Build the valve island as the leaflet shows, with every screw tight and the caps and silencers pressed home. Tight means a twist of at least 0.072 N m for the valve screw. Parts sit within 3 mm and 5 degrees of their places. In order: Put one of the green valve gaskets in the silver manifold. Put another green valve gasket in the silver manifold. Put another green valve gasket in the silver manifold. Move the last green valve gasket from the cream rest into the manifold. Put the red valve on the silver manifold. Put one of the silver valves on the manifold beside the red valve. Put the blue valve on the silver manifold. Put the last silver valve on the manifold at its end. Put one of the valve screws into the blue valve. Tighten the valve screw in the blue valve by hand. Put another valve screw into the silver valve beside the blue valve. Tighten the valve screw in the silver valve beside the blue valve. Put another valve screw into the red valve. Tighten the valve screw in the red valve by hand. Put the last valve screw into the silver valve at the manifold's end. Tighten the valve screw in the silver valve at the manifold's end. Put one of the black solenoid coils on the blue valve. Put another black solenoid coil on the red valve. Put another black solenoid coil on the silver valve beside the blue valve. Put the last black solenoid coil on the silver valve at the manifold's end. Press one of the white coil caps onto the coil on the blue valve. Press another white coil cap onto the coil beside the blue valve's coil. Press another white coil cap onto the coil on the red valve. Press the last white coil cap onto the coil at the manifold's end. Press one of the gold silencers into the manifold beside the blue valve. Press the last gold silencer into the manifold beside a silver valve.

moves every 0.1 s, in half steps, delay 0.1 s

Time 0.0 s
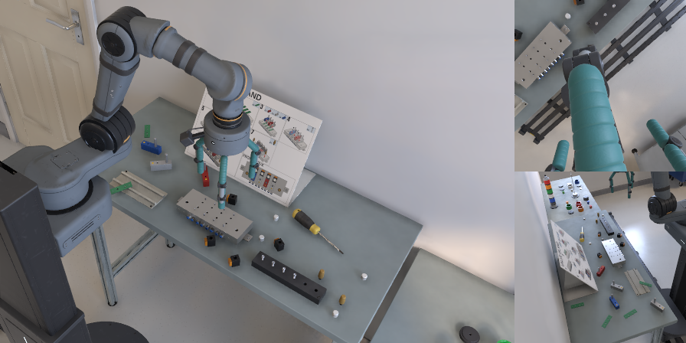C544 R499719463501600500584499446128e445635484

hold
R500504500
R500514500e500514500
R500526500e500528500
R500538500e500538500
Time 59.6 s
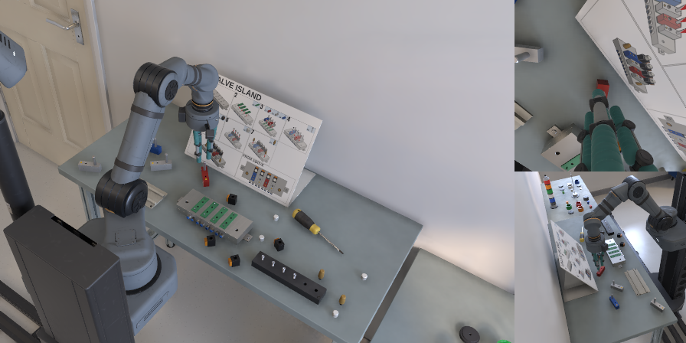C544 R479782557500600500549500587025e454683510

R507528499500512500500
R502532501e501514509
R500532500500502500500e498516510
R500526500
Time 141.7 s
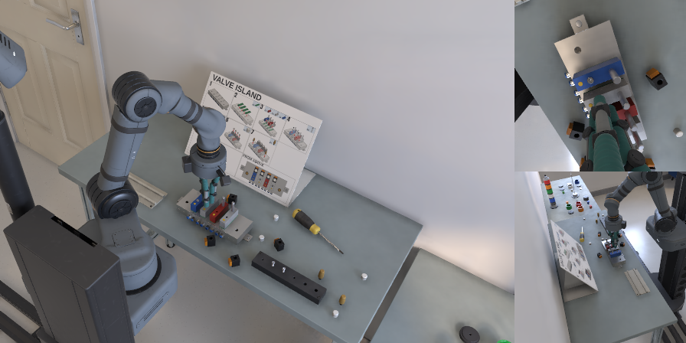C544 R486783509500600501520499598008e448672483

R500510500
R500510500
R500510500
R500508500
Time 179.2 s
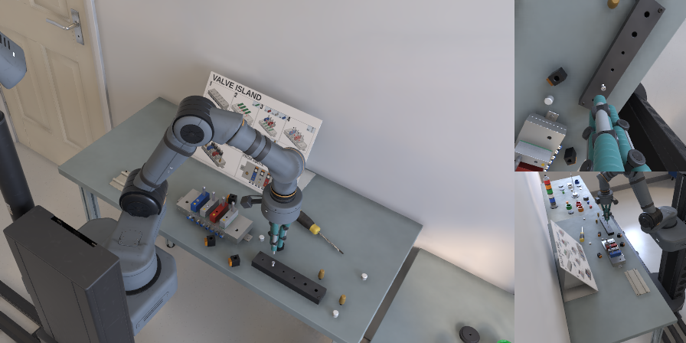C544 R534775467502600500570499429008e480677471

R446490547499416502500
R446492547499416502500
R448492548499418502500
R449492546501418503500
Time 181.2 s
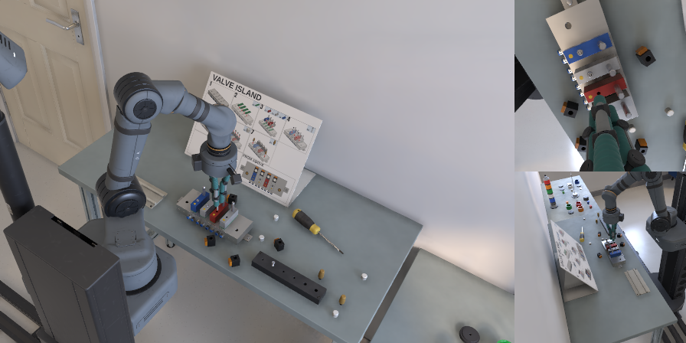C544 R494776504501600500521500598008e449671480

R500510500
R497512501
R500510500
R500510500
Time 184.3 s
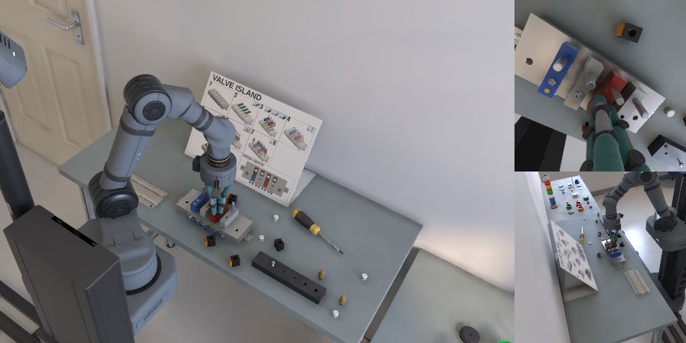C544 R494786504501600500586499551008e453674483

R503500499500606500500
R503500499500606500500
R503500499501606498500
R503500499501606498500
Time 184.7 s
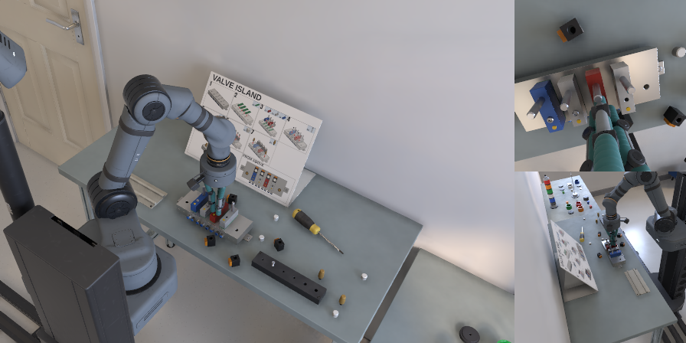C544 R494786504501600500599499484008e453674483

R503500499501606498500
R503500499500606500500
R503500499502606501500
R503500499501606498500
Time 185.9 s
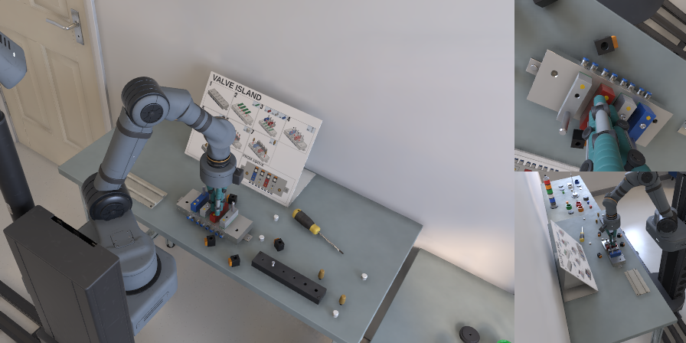C544 R494786504501600500417501445008e452676482

R503500499500606500500
R503500499500606500500
R503500499499606497500
R503498499498606499500
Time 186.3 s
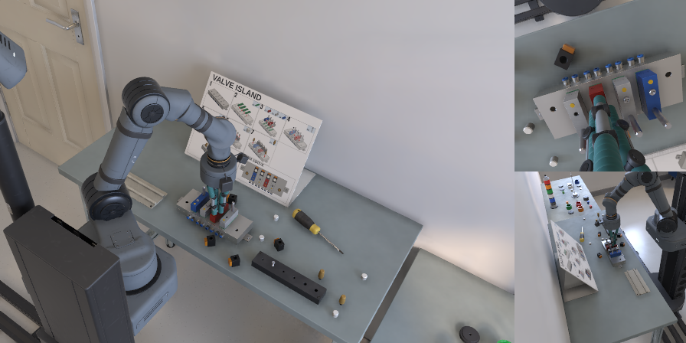C544 R494786504500600501402500521008e452676482

R503498499500602500500
R503498499500582500500
R503498499501556498506
R503498499500508500500
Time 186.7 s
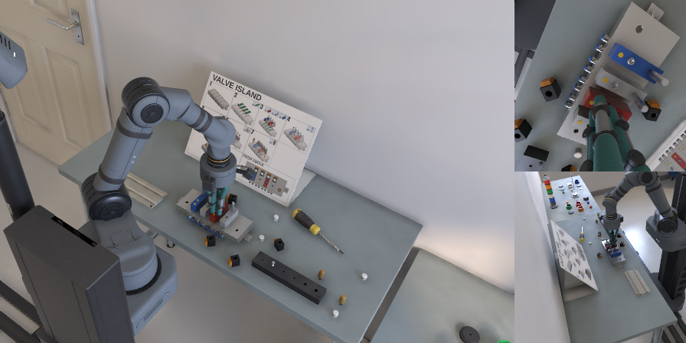C544 R494786504501600500445500584008e452676482

R500500500500462500500
R499502502500424500500e497506497
R497500501500400500500
R498498499498392499500
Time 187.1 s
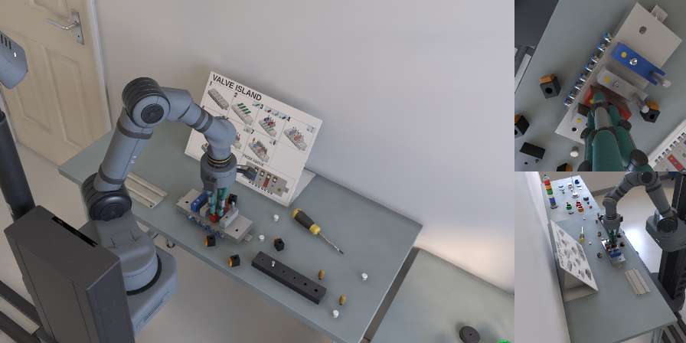C544 R494786504501600501426500567014e452676482

R503500499498390499500
R502502501500388500500
R500500500500388500500
R498498499500390500500
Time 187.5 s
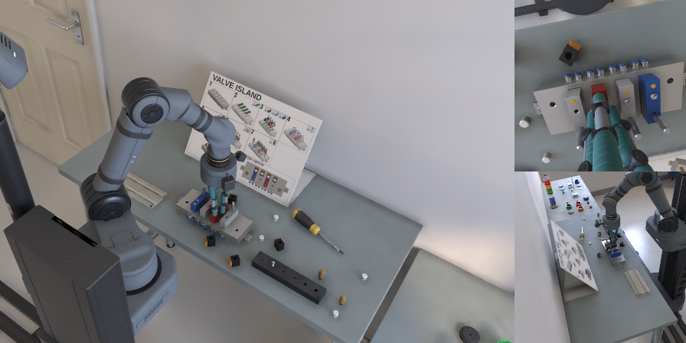C544 R494786504501600500400501491014e452676482

R500500500500390500500
R500500500500390500500
R500500500499390502500
R500500500499390502500
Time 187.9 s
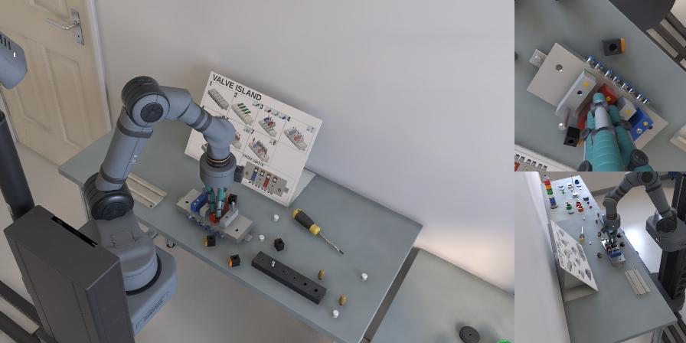C544 R494786504501600500440501420014e452675482

R500500500500390500500
R500500500500388500500e496506500
R500500500500390500500
R500500500500390500500
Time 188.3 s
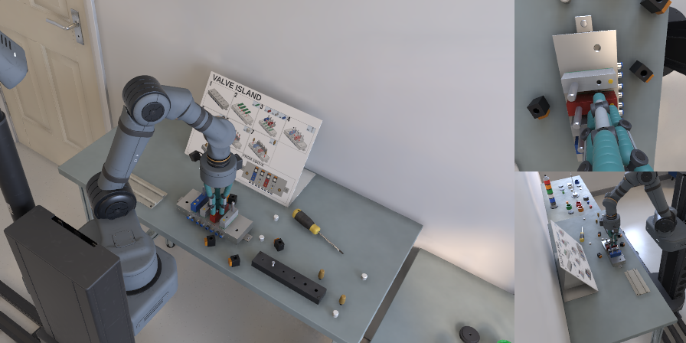C544 R494786504501600500519500402014e452675482

R502500501500390500500
R500502500500390500500
R498500499498390499500
R500498500498390499500
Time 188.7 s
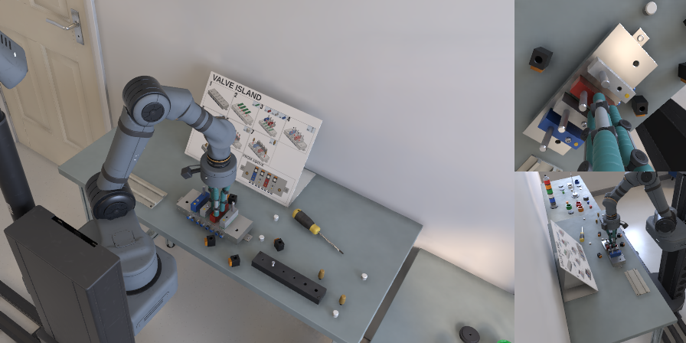C544 R494786504501600501590499457014e453675482

R500500500499388502500
R500502500499388502500
R500500500500390500500
R500500500500390500500
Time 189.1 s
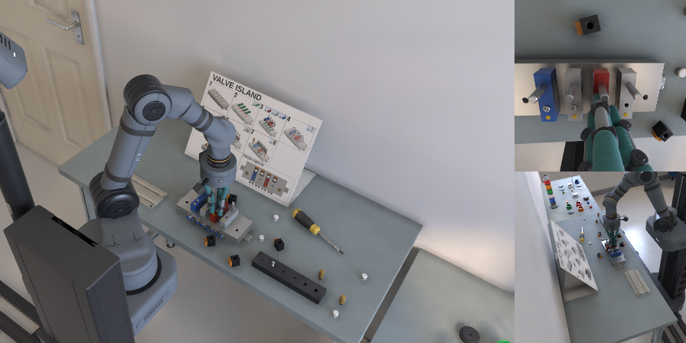C544 R494786504501600500596499529014e453674483

R500500500500390500500
R502500501500390500500
R500500500498396499500
R498500499498422499500
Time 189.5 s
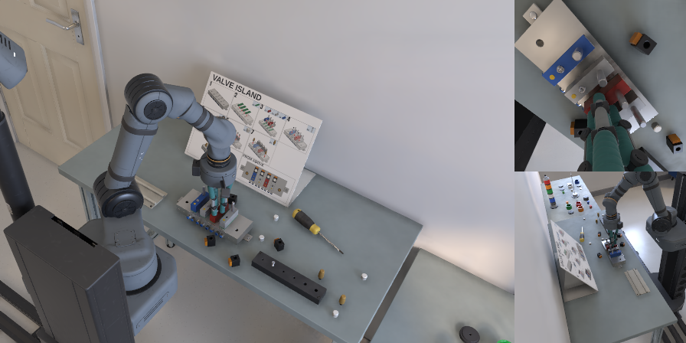C544 R494786504501600501535499594014e454673483

R500500500500456500500
R500500500500482500500
hold
R500500500500500500500
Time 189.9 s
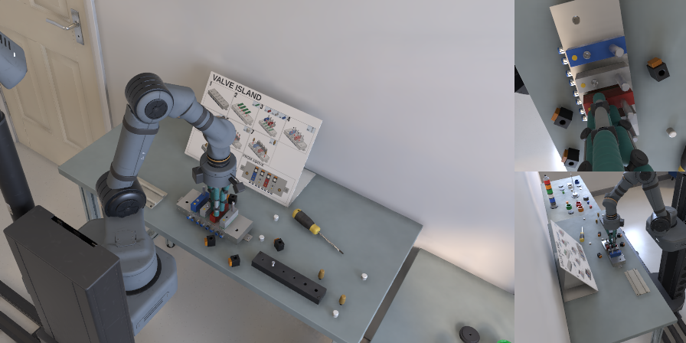C544 R494786504501600500505500600014e454673483

hold
R500500500500498500500
R500500500500490500500
R500502500500482500500e496506500
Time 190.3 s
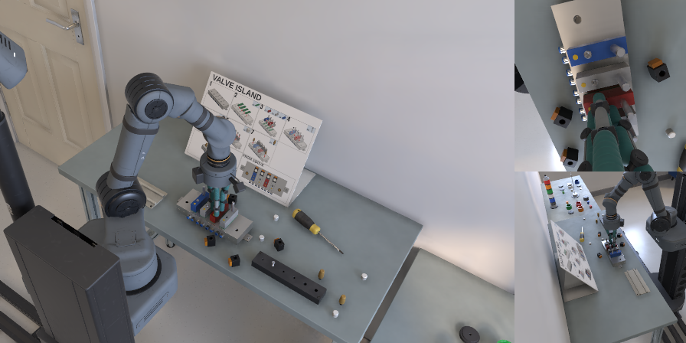C544 R494786504501600500504500600014e454673483

R500502500500486500500
R498500499500494500500
hold
hold
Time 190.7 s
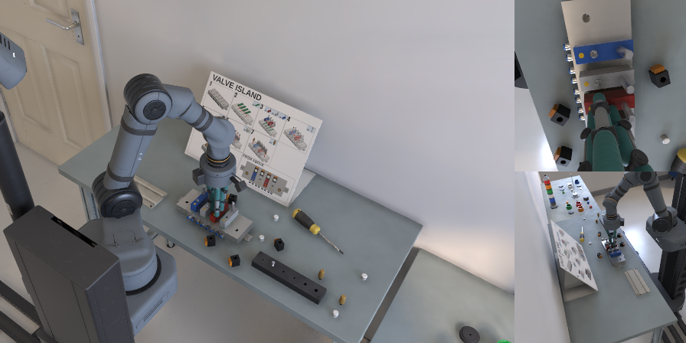C544 R494786504501600500495500600014e454674483

R500500500500524500486
R500500500500550500500
R500500500500578500500
R503500499500600500500
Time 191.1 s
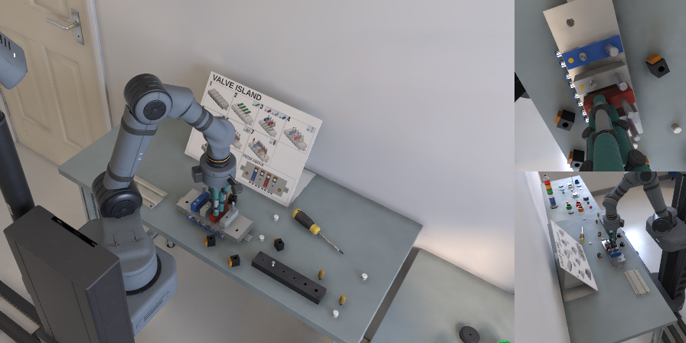C544 R494786504501600500521500598009e454674483

R503500499500608500500
R503500499500610500500
R503500499501610498500
R503500499501610498500
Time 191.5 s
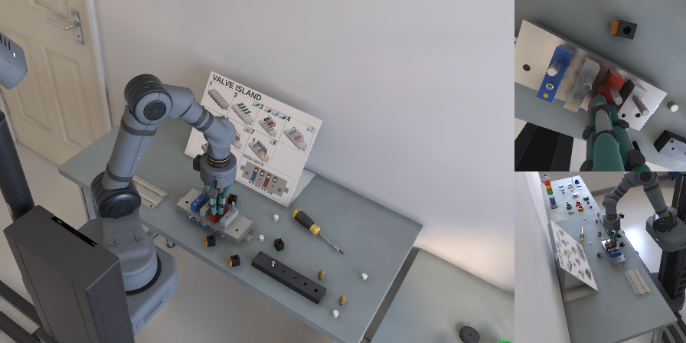C544 R494786504501600500590499543008e454674483

R503500499500610500500
R503500499502612501500
R503500499501610498500
R503500499501610498500
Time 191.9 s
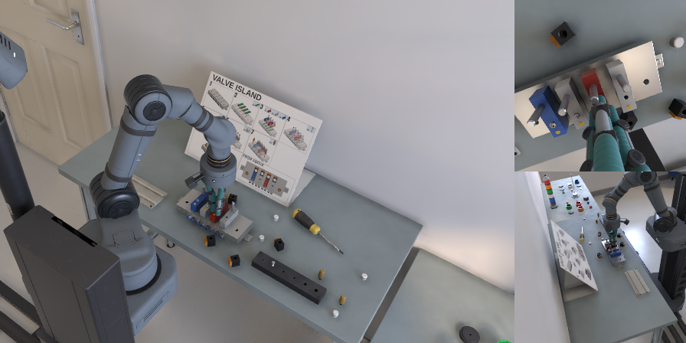C544 R494786504500600500596500471008e454674483

R503498499500610500500
R503498499500610500500
R503498499500610500500
R503498499501612498500
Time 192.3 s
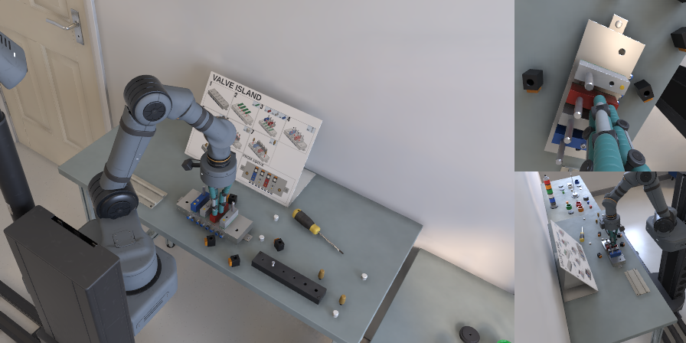C544 R494786504500600500544500410008e453675483

R503498499501612498500e490506498
R503498499501610498500
R503498499501610498500
R503498499500610500500
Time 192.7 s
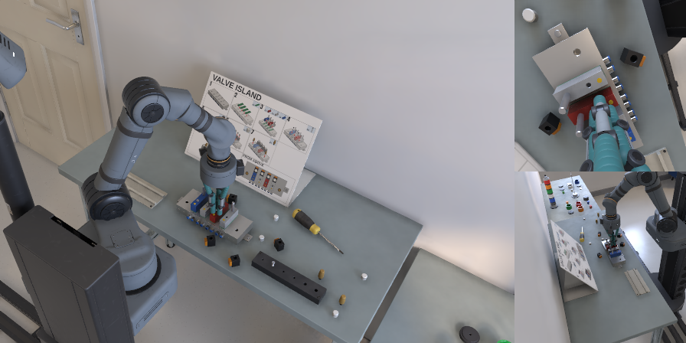C544 R494786504501600500463501407008e453676483

R503498499500610500500
R503498499501610498500
R503498499501610498500
R503498499500612500500
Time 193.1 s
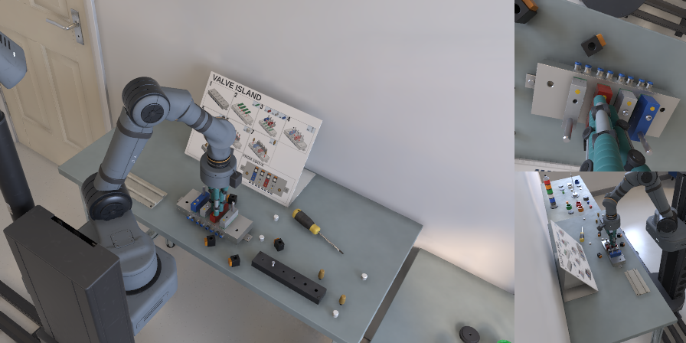C544 R494786504501600501403501475008e452676482

R503498499500610500500
R503498499498610499500
R503498499498610499500
R503498499500606500500
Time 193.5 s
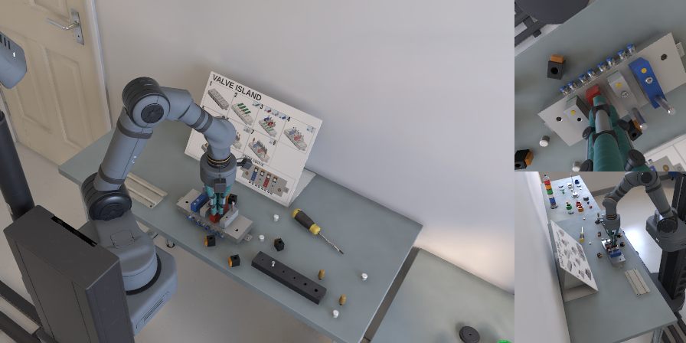C544 R494786504500600500411500546008e453676482

R503498499501588498500
R503498499501560498510
R503498499500510500507
R500498500500462500500e497508497
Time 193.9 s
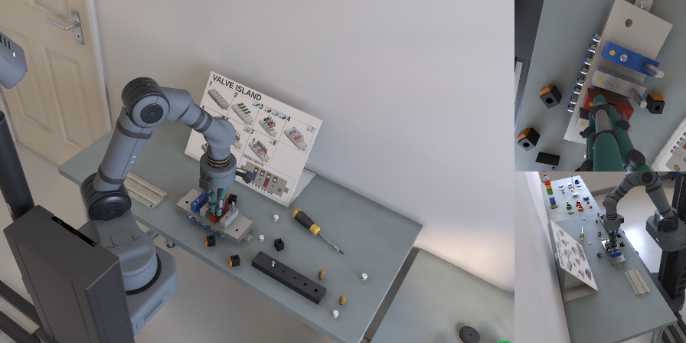C544 R494786504501600501447500585014e452676482

R499500502498424499500
R498500499498400499500
R500500500500390500500
R502502501500390500500
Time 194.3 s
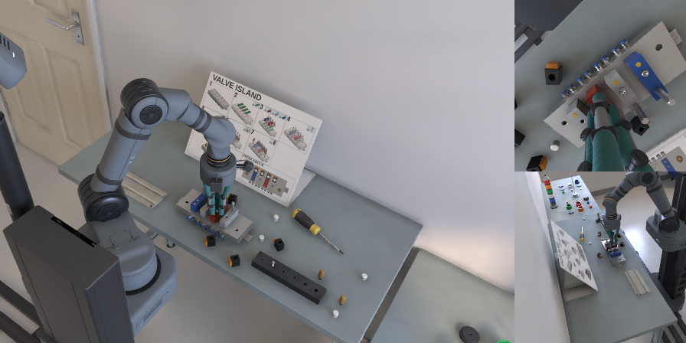C544 R494786504501600500405501532015e452676482

R500500500500390500500
R498500499500390500500
R500500500500390500500
R500500500500388500500
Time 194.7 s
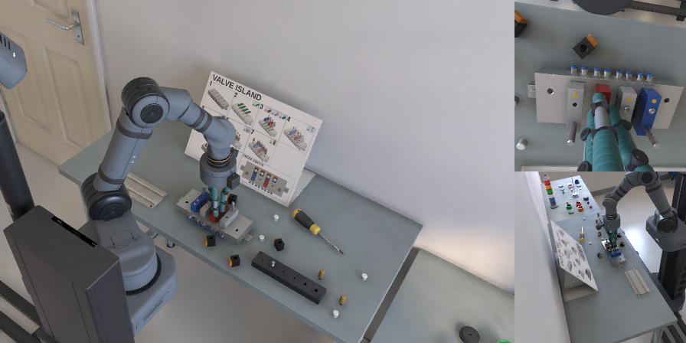C544 R494786504501600500408501461015e452676482

R500500500500388500500
R500500500500390500500
R500500500499390502500
R500500500499390502500
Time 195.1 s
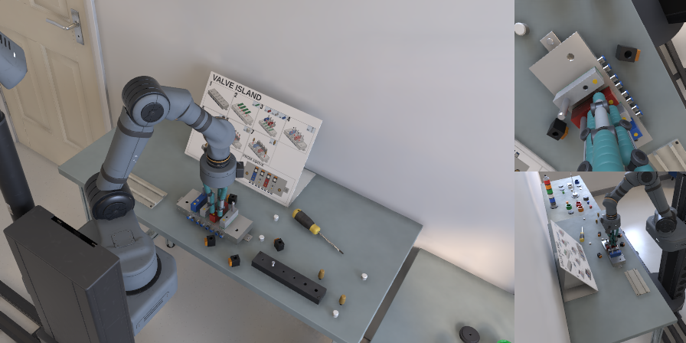C544 R494786504501600500467501405015e452675482

R500500500500390500500e497506501
R500500500500390500500
R498500499500390500500
R502500501500390500500
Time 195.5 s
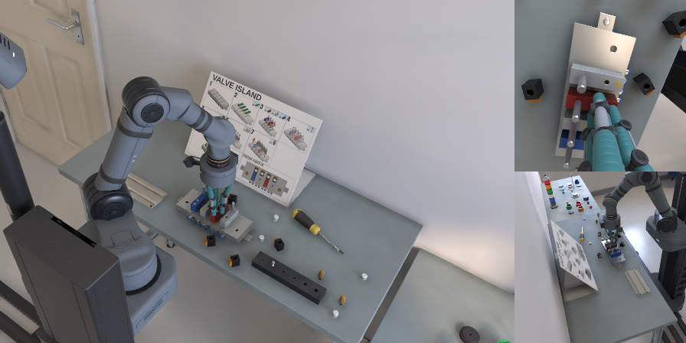C544 R494786504501600500557500418015e453675483

R502500501500390500500
R500500500500390500500
R498500499498390499500
R500500500498390499500
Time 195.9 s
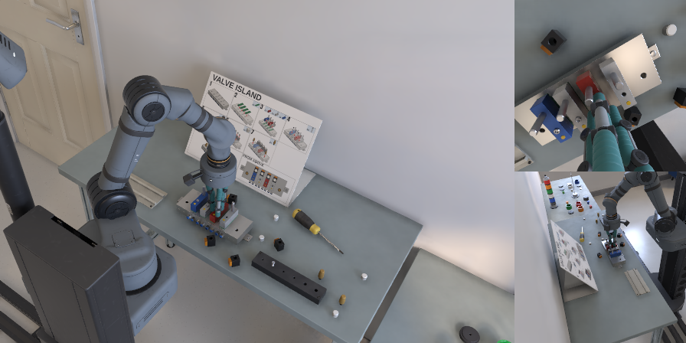C544 R494786504501600501597499476015e453675483

R500500500500388500500
R500500500500388500500
R500500500499390502500
R500500500497390501500
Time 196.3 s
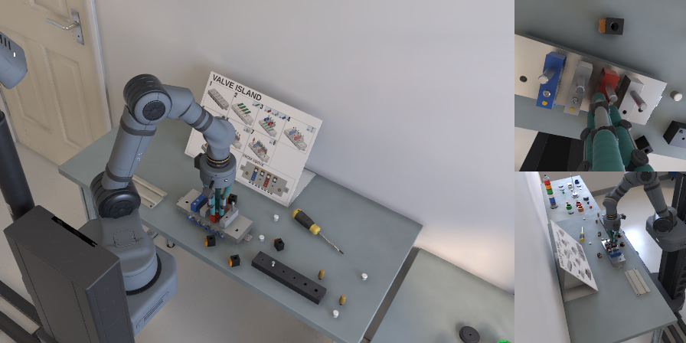C544 R494786504501600501582499557015e453674483

R500500500500390500500
R500500500500394500500e496502498
R500500500500412500500
R498500499500436500500
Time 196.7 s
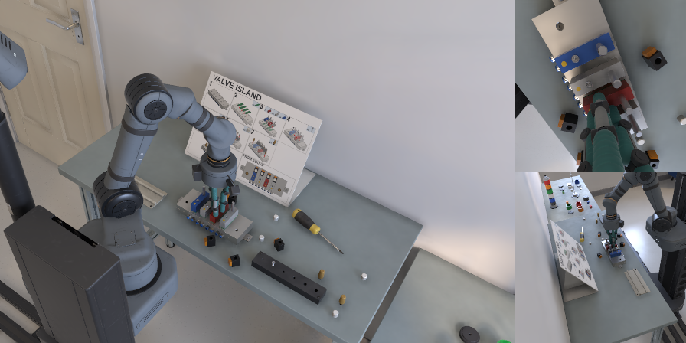C544 R494786504501600500517500599015e454674483

R502500501500466500500
hold
hold
R498500499
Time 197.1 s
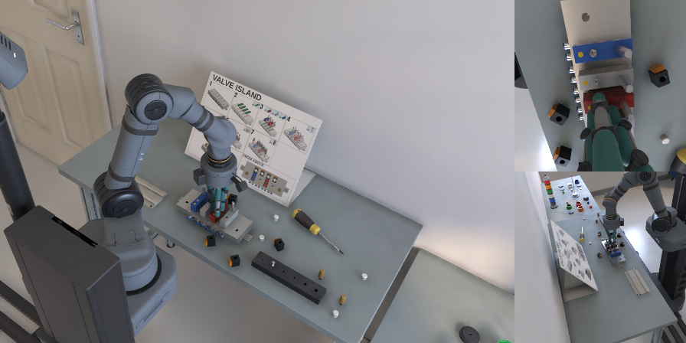C544 R494786504501600500495500600015e454674483

R498500499500504500485
R500500500500524500500
R500500500500548500500
R500500500500576500500
